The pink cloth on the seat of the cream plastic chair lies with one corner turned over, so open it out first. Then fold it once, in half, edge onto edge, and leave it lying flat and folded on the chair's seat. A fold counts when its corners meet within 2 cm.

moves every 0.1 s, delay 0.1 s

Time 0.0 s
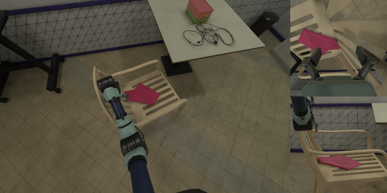C569 R457658305500600500402500480096e488622239

hold
B502499500
B507495500
B515489500
B523483500
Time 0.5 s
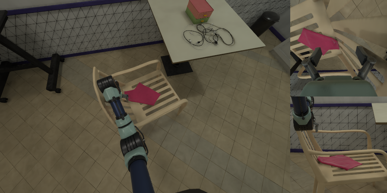C569 R457658305500600500402500480096e488622239

B531478500
B537474500
B543470500
B547467499
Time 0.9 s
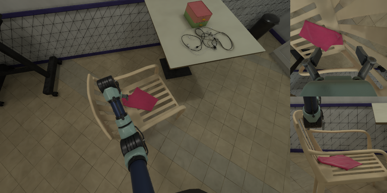C569 R457658305500600500402500480096e487622236

B552463499
B555461500
B558459500
B558459500
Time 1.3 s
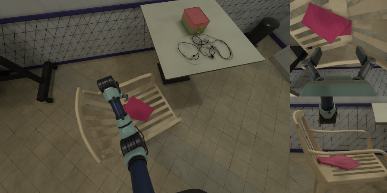C569 R457658305500600500402500480096e486622235

B558459499
B556461499
B555461500
B552463500
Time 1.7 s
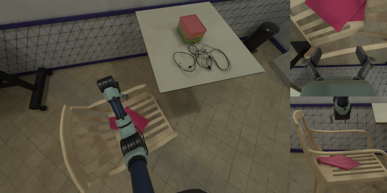C569 R457658305500600500402500480096e486622235

B547466500
B542470500
B536475500
B530479500
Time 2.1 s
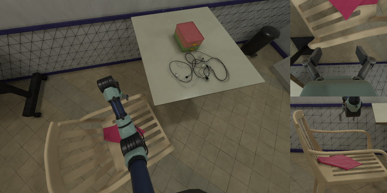C569 R457658305500600500402500480096e488622239

B523484500
B516489500
B508494499
hold
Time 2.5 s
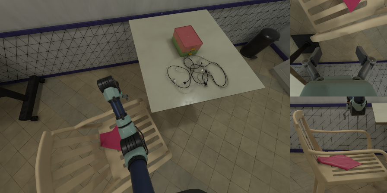C569 R457658306500600500402500480096e488622239

hold
hold
hold
hold
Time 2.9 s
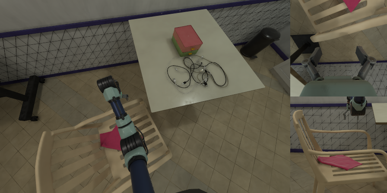C569 R457658305500600500402500480096e488622239

hold
R500502498500499500460
R498513486500497500460
R495526472500494500460
R494534464500493500460
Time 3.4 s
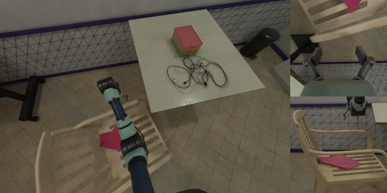C569 R457660303500600500402500478091e488624236

R495534464500492500466
R495534465500492500500
R494535464500492500500
R494535463500492500500
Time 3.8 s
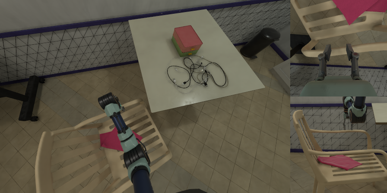C569 R455674288500600500405500467045e491632223

R494535463500492500500
R494536461499491501500
R494537461499491501500
R494538460500491500500
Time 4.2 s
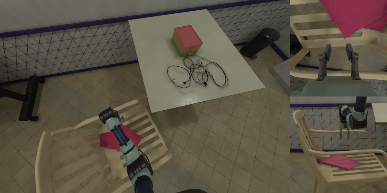C569 R452689272500600500410500456045e496637210

R494538459500491500500
R494537460500491501500
R495535463500492501500
R497522477500495501500
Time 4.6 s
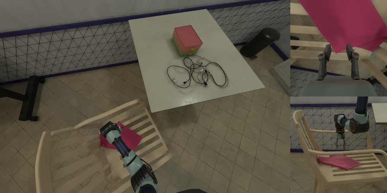C569 R449706255501600500417501444045e501640199

R498508492
hold
R500499501
R501501500
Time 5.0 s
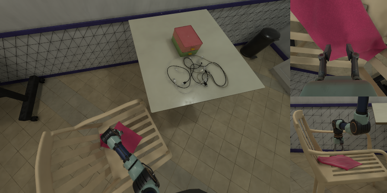C569 R448712249500600500420500441045e502641196

R501510499
R501519500
R501522499
R501521500
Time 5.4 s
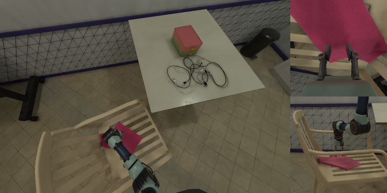C569 R449716249500600500419500441045e502641197

R501518500
R500514500
R500508499
R501506499500500500497
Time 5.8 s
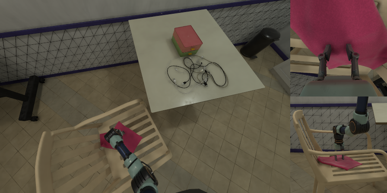C569 R449723249500600500419500441046e501640198

hold
hold
R501506499
hold
hold
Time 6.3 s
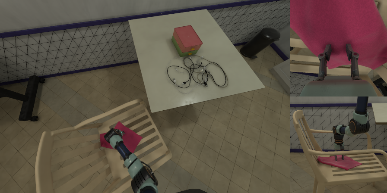C569 R449723249500600500419500441044e501640198

R510504505500502500500
R521502511500504500500
R529502515500505500500
R530503516500505499500
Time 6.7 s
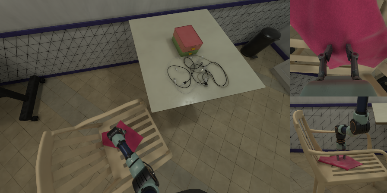C569 R454723252499600500417500444043e502641198

R528503516500506499500
R528502516500506499500
R530503515500507499500
R530503515500508499500
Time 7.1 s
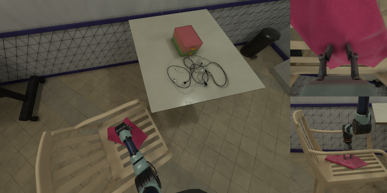C569 R465723259499600499413499451043e505641198

R529502515501508499500
R530502516501508498500
R530503515500508498500
R528503515500508499500
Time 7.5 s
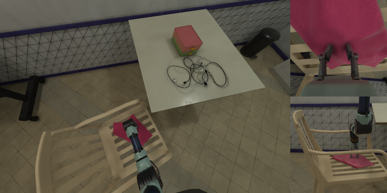C569 R475723265499600500408499460043e506641199

R529502515500509499500
R527502514500508498500
R518502510501505498500
R507502503501502499500
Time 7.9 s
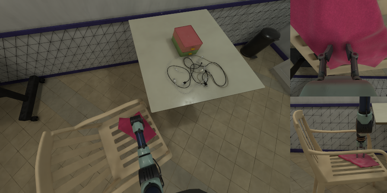C569 R487723272499600499404499472043e507640202

hold
hold
R502491499
R502480500
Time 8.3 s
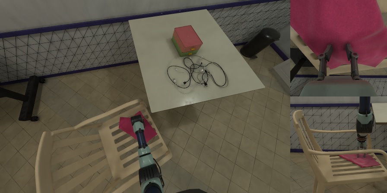C569 R487722272499600500404499473043e507640202

R502480505500495499500
R501487510500490500500
R500493511500486500500
R501496509499484500500
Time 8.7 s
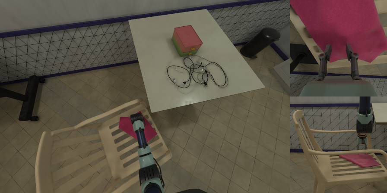C569 R488715275499600501407500463043e507640202

R501498508499482499500
R501498510500482500500
R501499510500483500500
R501499511500483500500
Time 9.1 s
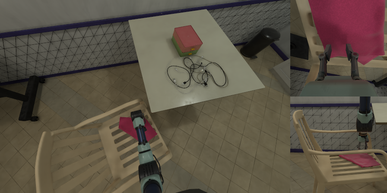C569 R488714279500600500420500441043e507640206

R501499512501482500500
R501499512501482500500
R501500511500483500500
R501500511500483500500
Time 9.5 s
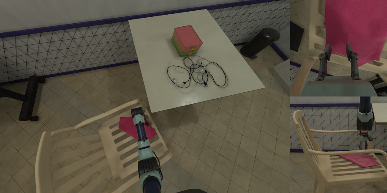C569 R489714284500600500438500421043e506638211

R501499512500483500500
R501499511500482500500
R501499512500482500500
R501500512500482500500
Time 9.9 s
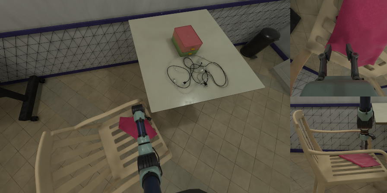C569 R489714289500600500461500408043e505637216

R501500511500483500500
R501500510501484500500
R501499507501490500500
hold
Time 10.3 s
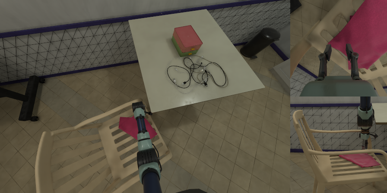C569 R490714293500600500484500401044e504635221

hold
hold
hold
R495507497500503500490
R492514495500505500500
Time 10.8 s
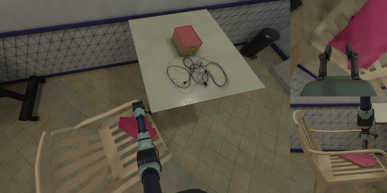C569 R490714293500600500485500401044e504635221

R493517494500504500500
R496517497500503500500
R499514499
R499511500
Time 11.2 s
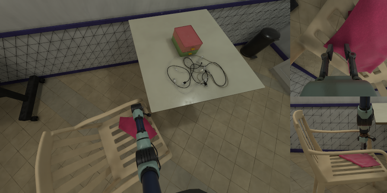C569 R487721292500600500479500402034e503634222

R500506500
hold
R500503499
hold
R500503499500500500490
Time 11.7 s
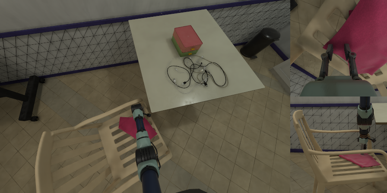C569 R487723292500600500479500402034e503634224

R500503499500500500490
R500503499501500500490
R501503499501500500490
R501503499500500499490
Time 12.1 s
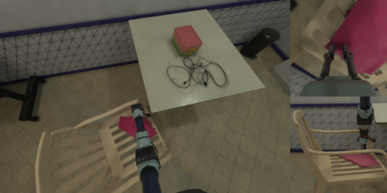C569 R487723292500600500479500402020e503634224

R501503500500500499492
R501503499501500500493
hold
hold
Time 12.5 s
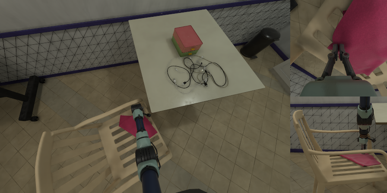C569 R487723292500600500479500402005e503634224

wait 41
R500501498
R499493496
R497485492499501500500
R496479491500502500500
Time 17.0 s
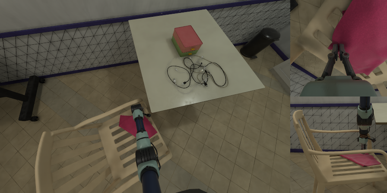C569 R487722291500600500479500402005e503634222

R495476491500503500500
R493471487500505500500
R490467482499506500500
R487463476499507500500
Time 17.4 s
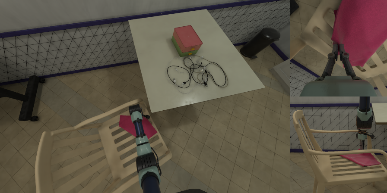C569 R484711287500600501474501403005e504637214

R484461471499509500500
R481462465499510500500
R480466461499510500500
R478472459499510500500
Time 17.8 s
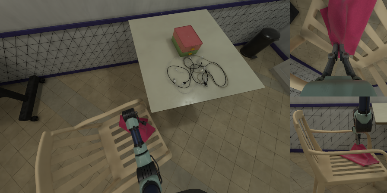C569 R479697277500600501464501407004e505640203

R477478456498510500500
R475485454498510500500
R475491452499510500500
R474500451499510500500
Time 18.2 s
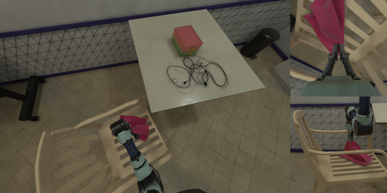C569 R468685257500600501449501414004e508641193

R475508452499510501500
R475515454499510501500
R477521455499510501500
R478528458499510501500
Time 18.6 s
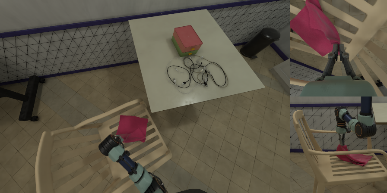C569 R457688237501600501438501422004e513642186

R480532463499510501500
R484532470499509501500
R488529476499507501500
R492525482499506501500
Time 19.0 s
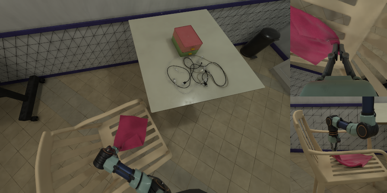C569 R448701222501600501427501431004e516641186

R493523486499505501500
R493523488499504501500
R493524488500504501500
R494524489500503501500
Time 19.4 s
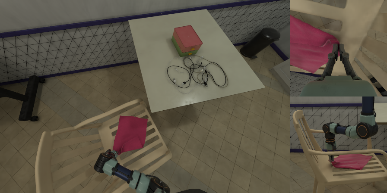C569 R445712215501600500422501437004e514641187

R495523490500503501500
R497514494
hold
hold
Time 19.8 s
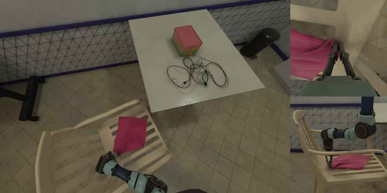C569 R443720211501600501420501440004e513642188

hold
hold
R500499500499500500529
R500497500
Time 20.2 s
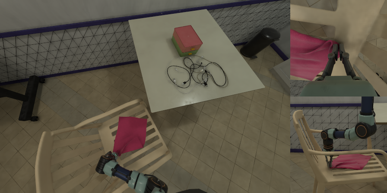C569 R443720211500600500420500440004e513642187

R500496500500500500500
R500494500
R501492500
R501489501
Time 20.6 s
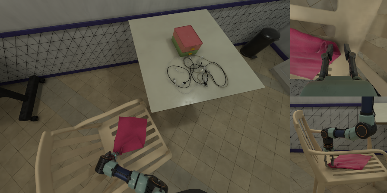C569 R443718212500600500420500440033e513642187

R504484503500498500500
R509481506500496500500
R518483512500490500500
R525486517500485500500
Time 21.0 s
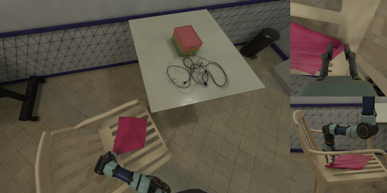C569 R446711213499600500423500437033e516641186

R529490520500482499500
R530493521501482499500
R529497521501482500500
R530500520501482499500
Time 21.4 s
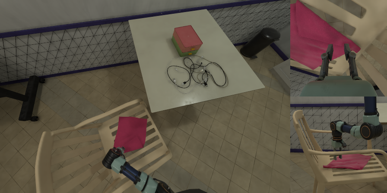C569 R458707222499600500441499419033e522641182

R529502520501482499500
R528502520501481499500
R528504520501482499500
R529507520501483499500
